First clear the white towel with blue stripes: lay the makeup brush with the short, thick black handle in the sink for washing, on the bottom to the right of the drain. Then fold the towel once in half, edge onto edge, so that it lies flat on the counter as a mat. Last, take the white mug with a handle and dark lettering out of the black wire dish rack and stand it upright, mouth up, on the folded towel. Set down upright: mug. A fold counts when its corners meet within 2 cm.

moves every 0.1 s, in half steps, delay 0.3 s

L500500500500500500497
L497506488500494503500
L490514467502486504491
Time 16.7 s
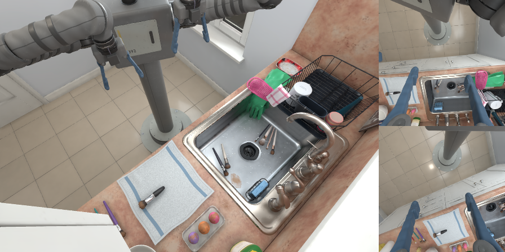C562 R436641375500600500591500542124e356592354 L502625404500600500590500543124e574591431

L481526440501474508500
L472538412501464511485
L467548393502456514500
L466552382502452517494
L464554378502448517500
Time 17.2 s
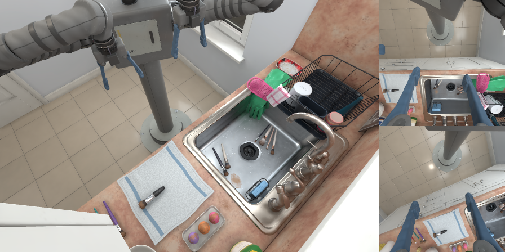C562 R436641375500600500591500542124e356592354 L500627398497600501586502551110e573593428

L462554376500448516493
L462556376500448516500
L463554375499448517494
L463554375499448517500
L463554375499448517494
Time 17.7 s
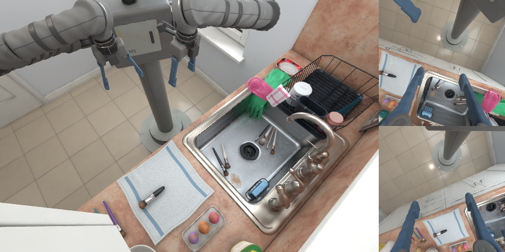C562 R436641375500600500591500542124e356592354 L492638374486599500562509578096e569602415

L462554374499448517500
L462554374499446517494e461562446
L463554375499446517500e457562448
L463554375499446517493e453562450
L464554373499448517500
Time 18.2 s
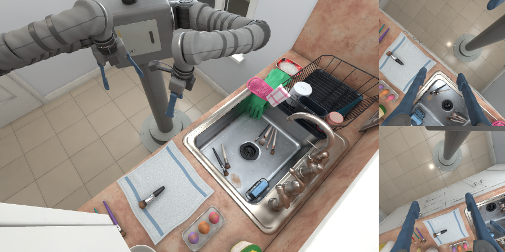C562 R436641375500600500591500542124e356592354 L484650347475597495528512595079e562613402

L464552373499448517494
L464552373499448517500
L464552373499446517494
L464554373500446516500
L464554373500446516494
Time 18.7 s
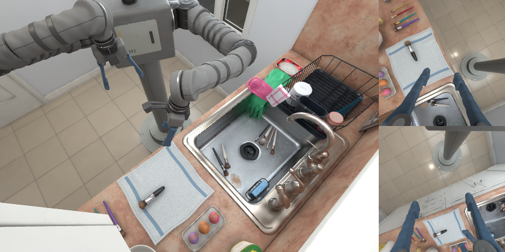C562 R436641375500600500591500542124e356592354 L476662319467593484485511598065e549626389

L463554372499448517500
L464552373499446517494
L466552377499448517500
L469552384499452514500
L475552409499462512500
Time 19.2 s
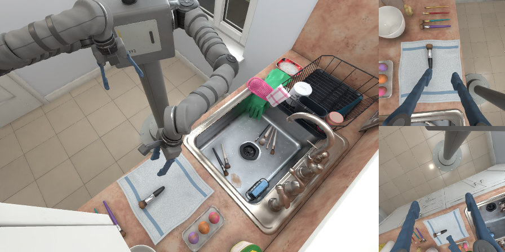C562 R436641375500600500591500542124e356592354 L468673292464589473448505586047e531634380

L483550444498476506500
L494538472498486503500
L499524489
L499512494
hold
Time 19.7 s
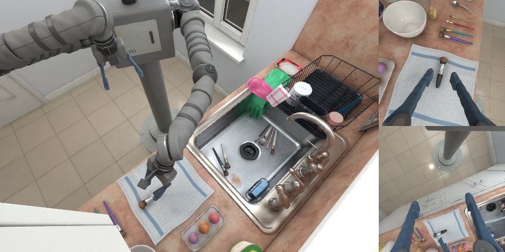C562 R436641375500600500591500542124e356592354 L463683276465587466429499571047e515637376

hold
hold
L500502500
L498522499
L496544499
L494564498
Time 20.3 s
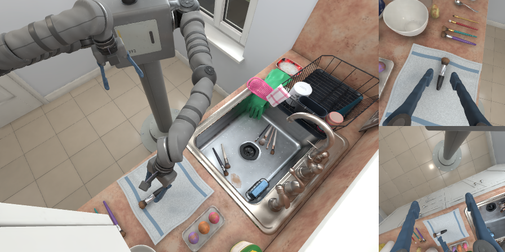C562 R436641375500600500591500542124e356592354 L463686275465587464428500570047e515639376

L496570499e486544505
L498564499
L500554500
L500534500
L500518500
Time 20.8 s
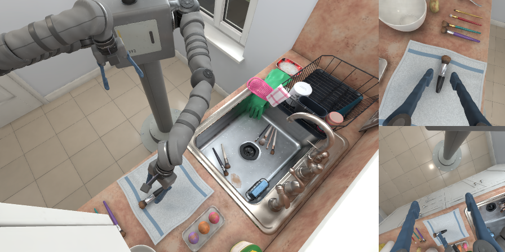C562 R436641375500600500591500542124e356592354 L463694274465587464428500570047e513644376

hold
L500502500500500500460
L500500500500500500490
L500500500500500500490
L500500500500500500490
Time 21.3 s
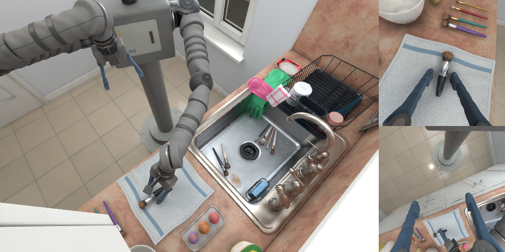C562 R436641375500600500591500542124e356592354 L463702274465587464428500570047e512648377

hold
L500500500500500500490
L500500500500500500490
L500500500500500500490
L500500500500500500490
L500500500500500500490
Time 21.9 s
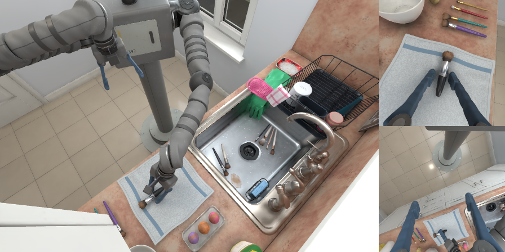C562 R436641375500600500591500542124e356592354 L463702274465587464428500570037e512648377

L500500500500500500490
L500500500500500500490
L500500500500500500490
L500500500500500500490
L500500500500500500490
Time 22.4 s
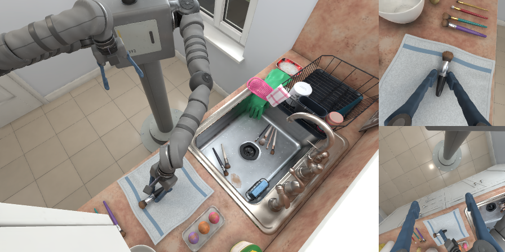C562 R436641375500600500591500542124e356592354 L463702274465587464428500570021e512648377

L500500500500500500490
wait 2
L500478500
L508454503500498500500
L533432513500492500500
L563428526500484500500
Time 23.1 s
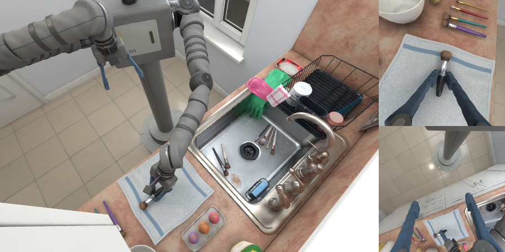C562 R436641375500600500591500542124e356592354 L463702274465587464428500570020e512648377

L595448541500476500500
L615472551502470501500
L627492556502466501500
L631500557502466501500e616524563
L632502558502466501500
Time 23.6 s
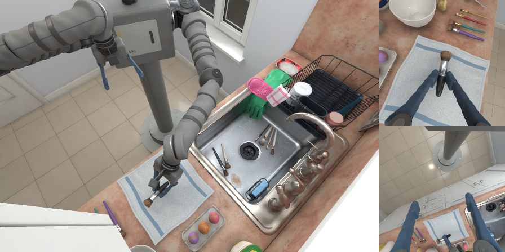C562 R436641375500600500591500542124e356592354 L473689279469586460421501562020e530646381

L632500558502466501500
L632502558503464500500
L632500558501464498500
L631502557501466498500
L631500559500466500500
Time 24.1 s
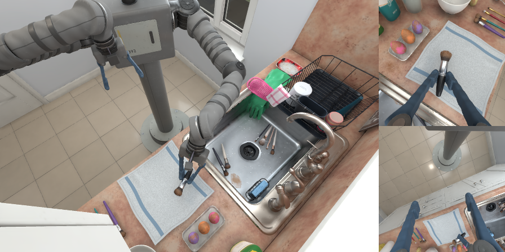C562 R436641375500600500591500542124e356592354 L501689291479586454408500540020e553650395

L632500558502466501500
L631500559502464501500
L631502557503464500500e553500575
L631502557501464498500
L628514557501466498500
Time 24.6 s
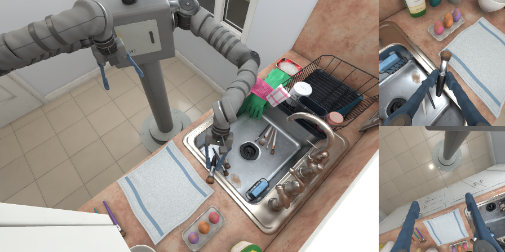C562 R436641375500600500591500542124e356592354 L526689302491586450402500518020e567650408

L622532555501468498500
L604564546500474500500
L577594535500480500500
L547620521500488500500
L523632510
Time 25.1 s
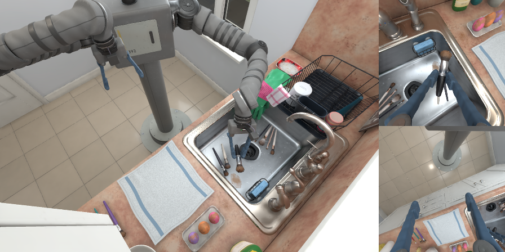C562 R436641375500600500591500542124e356592354 L556692315504587450400500491020e578651427

L509636505
L502630501498498499500
L499606502
L499576502
L500544500
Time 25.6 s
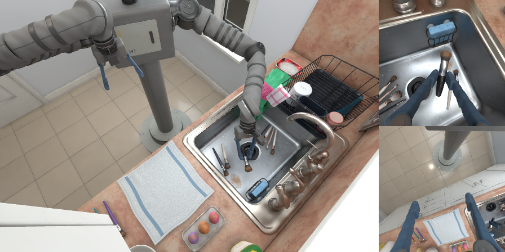C562 R436641375500600500591500542124e356592354 L564715318508587451401500484020e578660431

L498522499
L500508500
L500502500
hold
hold
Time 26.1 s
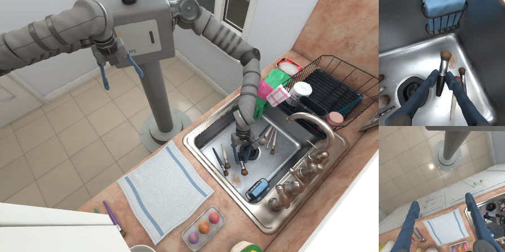C562 R436641375500600500591500542124e356592354 L564731318508587451401500483020e575667432

L500522500
L500546500
L500564500
L500566500
L500558500
L499548502500500500522
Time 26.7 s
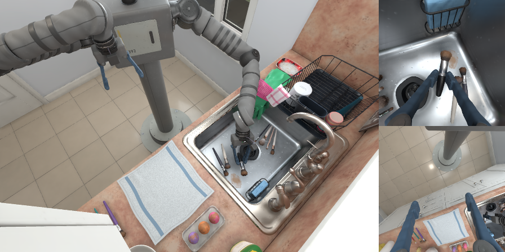C562 R436641375500600500591500542124e356592354 L564735318508587451401500483020e574669432

L500530500
hold
hold
hold
hold
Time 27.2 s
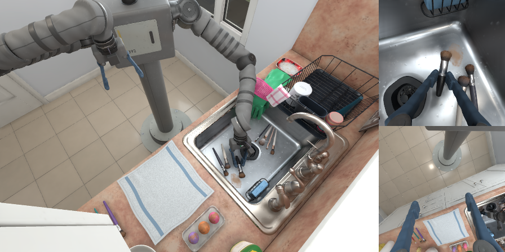C562 R436641375500600500591500542124e356592354 L564746318508587451401500483024e571673431

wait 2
R499506489500516500497 L500478500
R497512478500536500491 L500452500
R495522461500560500500 L500416500
R494528452500578500485 L500394500
R493534444500590500500 L500374500
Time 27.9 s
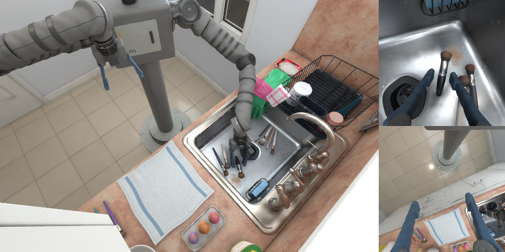C562 R436642373500600500594500535124e356593354 L564743318508586450401500483042e572672432

R494536439500596500494 L500368500
R494536437500598500500 L500364500
R494536437497600500494 L497364500
R492536438497600500500 L492364501503504500500
R492536438499598502494 L478368503504508498500
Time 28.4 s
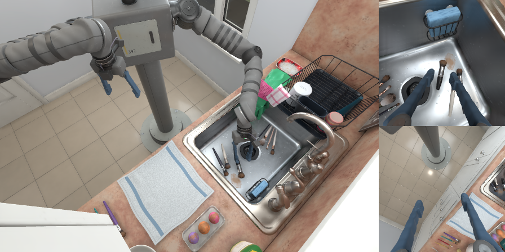C562 R434648363500600501598500480103e353597353 L564721318509586450401500483042e576664432

R492534438500598500500 L449384506510516497500
R492536438500598500494e493542489 L417408512514526495497
R492536438498600499500 L391440516519536495500
R492536438497600500494 L374468518522542492496
R494536437497598500500 L366488519523544493500
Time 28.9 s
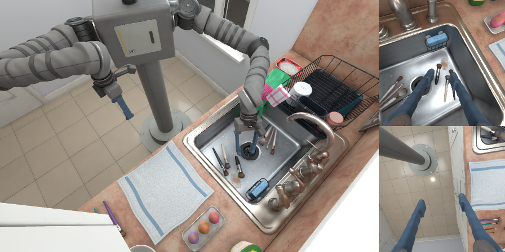C562 R433655350500600501560501420086e351604352 L559693319507588452401502489042e580651429

R494536437497598500494 L363496520523544493500
R492536438500598500500 L363500520523544493500
R492536438500600500494 L363500520523546493497
R492536438498600499500 L363500520523546493500
R492536438497598500494 L363500520523546493500
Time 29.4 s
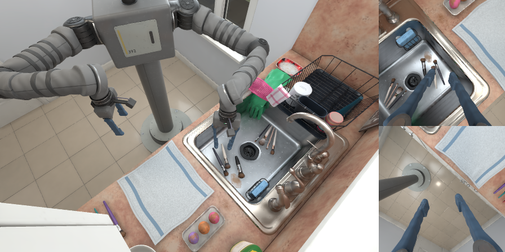C562 R431664336500600501485500401073e351614349 L529688323499594467403507523038e573643415

R492536438497598500500e509542492 L364500521522544492500
R492536438499598502494e512544491 L364498521522544492497
R492536438500600500500 L364498521522544492500
R492536438500600500494 L364502521523544493500e402478424
R494536437497598500500 L373512520522542492500e402486431
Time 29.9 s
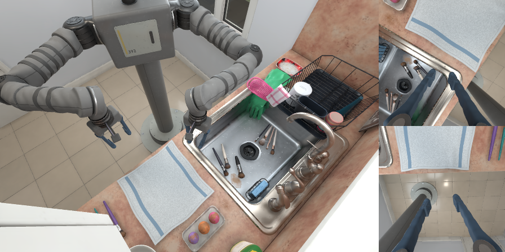C562 R430671322500600500423500436055e352622348 L500688328497599483416506554032e560636398

R495536438497598500494 L388522517519538495500
R494536439497598500500 L425534512514526495500
R492536438497600500493 L459540506
R492536438499598502500 L485534503
R494538439500598500495 L494520501
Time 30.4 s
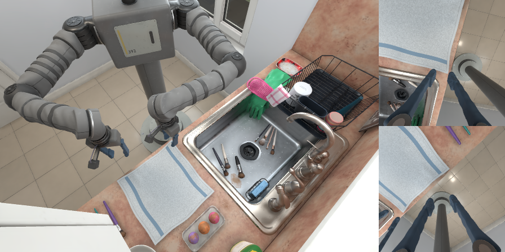C562 R428678311500600501400500496043e355628347 L477690331500600498434501575032e543633386

R493544441500594500500
R493552447497586500500e521532496
R497556462497560500500e513524500
R499554479497534500500 L500500500500502500500
R499540492 L500500500
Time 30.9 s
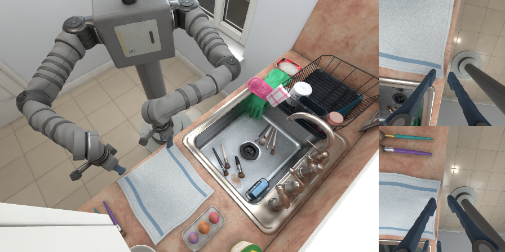C562 R427687297500600501426499567031e361637345 L473695332500600500437500577032e538636384

R500522497
R498508499
hold
hold
hold
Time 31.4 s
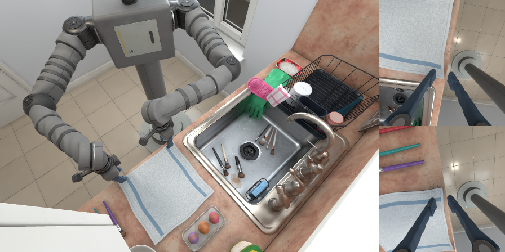C562 R426695294500600500437500578031e362640345 L473695332500600500437500578032e538636384

R503516500 L503516500
R505530497 L505530497
R504540495 L505542497
R504538495 L504540498
R500536497 L503536500
R500532500500500500493 L501530498500500500491
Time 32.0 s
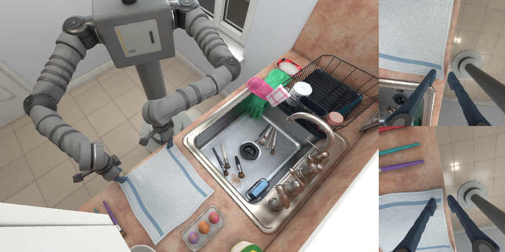C562 R427697294500600500437500578031e362642345 L474697332500600500437500578032e539637384

R501520498 L501520498
R503510500500500500484 L500510497500500500483
R504506498 L501506496
R504506498500500500478 L502506494500500500469
R504504498 L501504496
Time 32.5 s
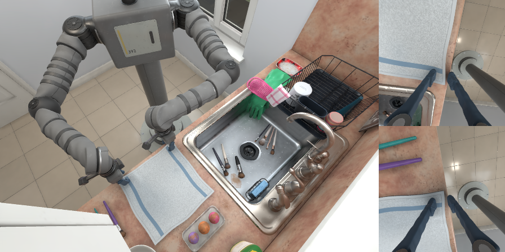C562 R427704293500600500437500578031e363645346 L474704331500600500437500578032e538641384

R504504498
R504502498 L501506496
R504502498 L501504496
hold
hold
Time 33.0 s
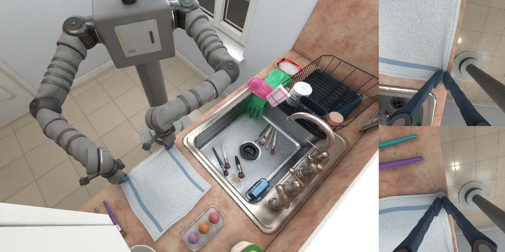C562 R428704293500600500437500578001e363646346 L474704330500600500437500578003e538641384

R501500498 L501504498
R502498497 L502500497
R506486492 L506488492
R510472487 L510474487
R515456481 L515458481
R517448478 L519450479
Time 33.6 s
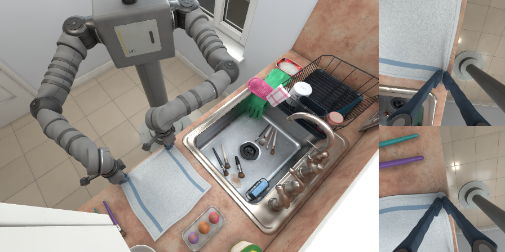C562 R429704293500600500437500578000e365645345 L474704330500600500437500578003e538640384

R516452480 L518452481e501474498
R515460484 L515462484
R507476491 L509474489
R505486494
hold
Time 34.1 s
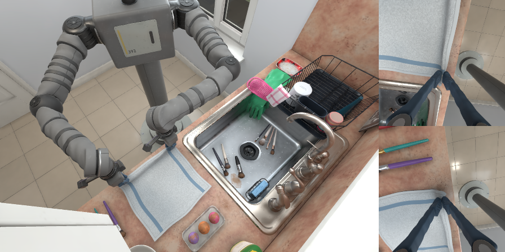C562 R431696289500600500437500578000e369640344 L477696326500600500437500578003e538635383

hold
R500500500
hold
hold
hold
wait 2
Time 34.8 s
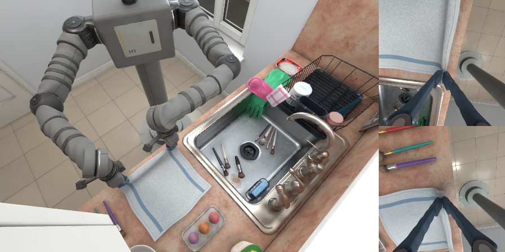C562 R432693288500600500437500578000e371637343 L478693325500600500437500578003e538633383

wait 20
R509482489497500498500 L507482491
R518464476492500494500 L517464478498500499500
R536440454483498486500 L534444460495498496500
R551432438476498482500 L547434443494498495500
R563440422470498474500 L563440425491498493500
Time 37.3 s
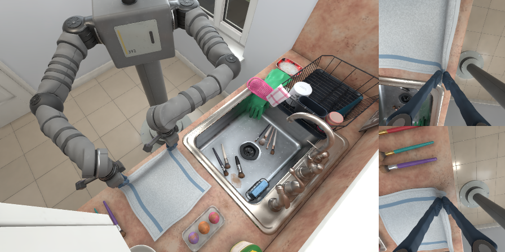C562 R434691286501600498437502578000e372636343 L479691324501600500437500578003e538632383

R569456415467498471500 L573456413489498491500
R569478412463498469500 L578480406486496489500
R571494413463498469500 L577502408486496489500
R566514415465498473500 L570522417487498490500
R563528422468498475500 L557536430491498493500
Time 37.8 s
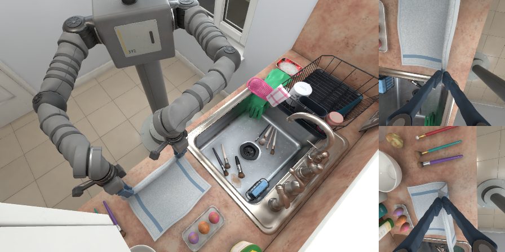C562 R444680273516597482438525574000e376634343 L490680310504600495436506577003e535624382

R554542431475498480500 L546550444492498494500
R547552440480500484500 L539558454
R541558448484500488500 L534562460495500496500
R536562454487500490500 L531564463
R530558462489500491500 L526560470497500498500
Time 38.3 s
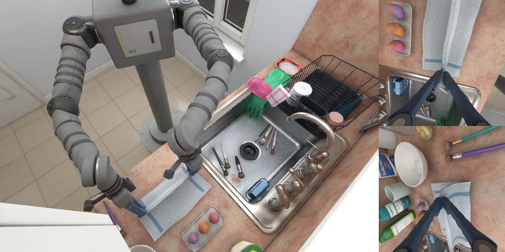C562 R458685255534586462444551565000e385645344 L504687294510599489435515575003e528626379

R523550470 L520552475497500498500
R515534481 L512534484
L506518492
hold
R500500497
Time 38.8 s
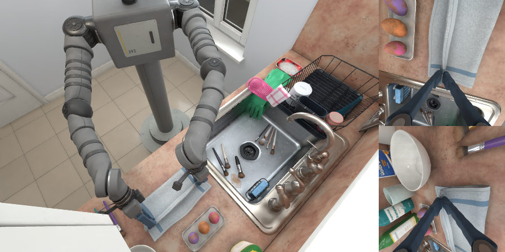C562 R465696248538582457446558562000e394649345 L509698288511599487435517574003e522632377

R500500497498500499500
hold
R500500500
hold
hold
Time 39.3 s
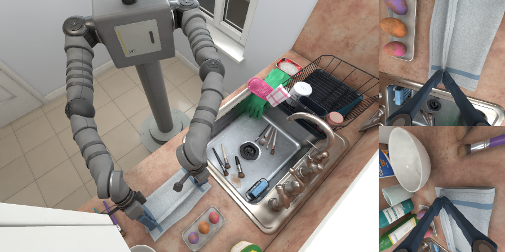C562 R465697247539581456447559561000e394649346 L509699287511598487435517574003e522633377

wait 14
R500500500500500500540 L500500500500500500540
R500500500500500500540
R500500500500500500540
R498500499500500500540
R498500499500500500540
R500500500500500500534
hold
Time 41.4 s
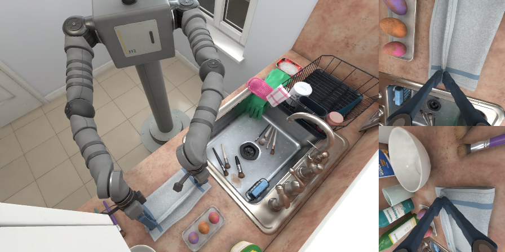C562 R465697247539581456447559561003e394650346 L509699287511598487435517574003e522633377

hold
hold
R500500500
hold
hold
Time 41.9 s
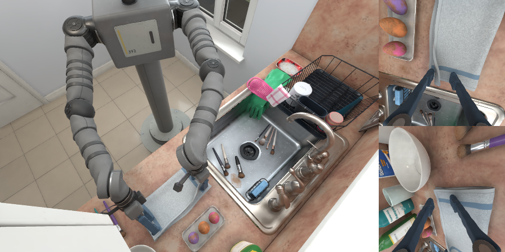C562 R465697247539581456447559561044e394650346 L509699287511598487435517574043e522633377

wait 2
R498480503 L496478505
R493456509 L493452512e519480505
R486426522e458488492 L496418528500498500500
R479406534500500500514e439478490 L503402545502496501506
R473398550 L527404567502492501500
R468398564500500500526 L551420588504488501510
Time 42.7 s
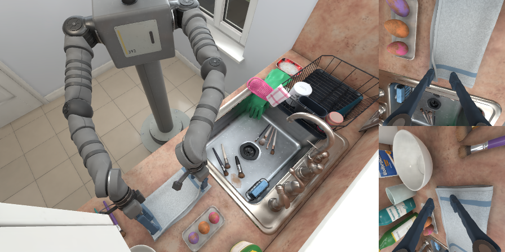C562 R464691248539581456447559561044e391649345 L509693289511598487435518574043e525630378

R465408574 L571440601506486502500
R467416575502500501530 L582452607508484503514
R471436563 L586460611508484503500
R477456548 L587462609508482503504
R488474529503498500500 L589464610508482503500
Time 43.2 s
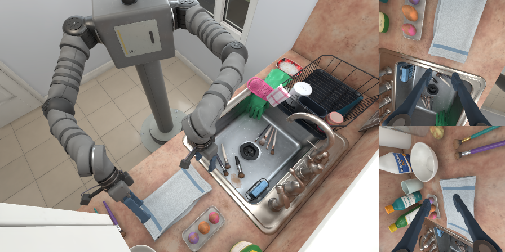C562 R458672260539580455447560561073e377645344 L517677304512599488430517570057e542622385

R493486515 L587464609508482503504
L589464610506484502500e581486591
L587464609506484502504
L587464609506484502500
L590464609509482502505
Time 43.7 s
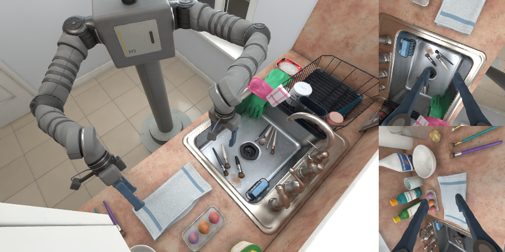C562 R455664268539581455447559561074e368641344 L537668329511599493421513560065e567616407

L594468607509482502500
L598470602508482503504
L603474596508482503500
L608478592506484502505
L613482586506484502500
